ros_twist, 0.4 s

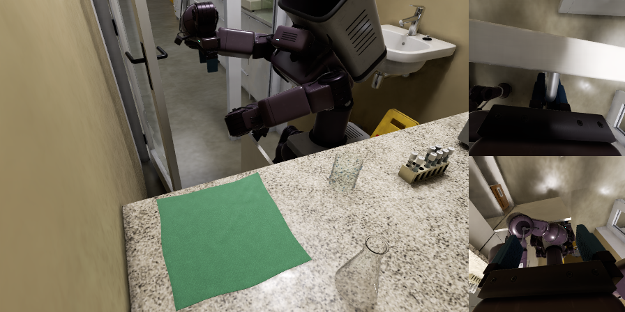R 647 -39 1077, 0 0 -100, 0 -100 0, 94. L 407 -126 600, 43 -1 -90, -2 -100 0, 11. Camera 921 974 1468, -27 -73 -63, -93 36 -2

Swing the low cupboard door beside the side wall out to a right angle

right_twist: {linear: {x: 0.000, y: 0.000, z: 0.000}, angular: {x: 0.00, y: 0.00, z: 0.00}}
right_gripper: {position: 0.094}
left_twist: {linear: {x: -0.002, y: -0.001, z: 0.013}, angular: {x: 0.00, y: 0.00, z: 0.00}}
left_gripper: {position: 0.048}
